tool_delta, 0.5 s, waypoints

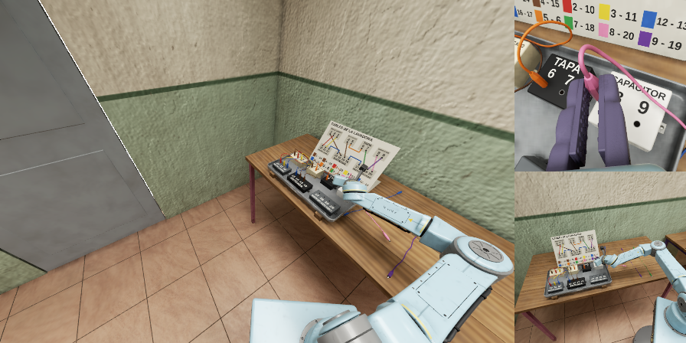R 460 581 624, 39 39 84, 91 0 -42, 9. Base. Camera 743, 0 65 76, 100 0 0

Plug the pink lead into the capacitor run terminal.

R466499517500500500491 B500500500
